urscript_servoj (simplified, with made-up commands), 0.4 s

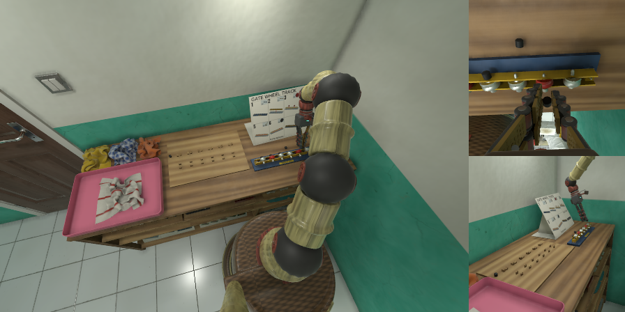R joints 30 38 28 68 -13 68 -22, 517 -344 107, -42 0 -91, 0 -100 0, 14. Torso joints 257. Base. Camera 45 170 934, 50 -13 -86, -25 -97 0
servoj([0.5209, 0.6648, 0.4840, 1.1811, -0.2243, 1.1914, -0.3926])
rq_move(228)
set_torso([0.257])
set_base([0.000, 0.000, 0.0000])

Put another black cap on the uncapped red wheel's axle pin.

servoj([0.6149, 0.4168, 0.6055, 1.4221, -0.1500, 0.8567, -0.5025])
rq_move(234)
